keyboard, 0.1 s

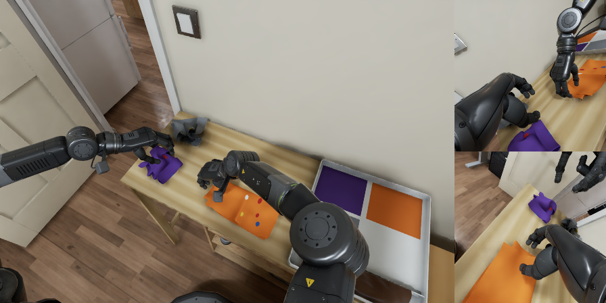R -83 740 385, 2 100 -1, -87 2 48, 44, tips 15 18 125, 24 76 125, 6 77 125, -10 40 66, -22 39 59. L -229 621 440, 40 91 6, -78 38 -51, 37, tips 15 -21 124, 24 -72 126, 6 -73 125, -10 -41 66, -21 -39 60. Base. Camera 1613, -4 81 58, 100 5 0

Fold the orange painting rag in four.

R> f4
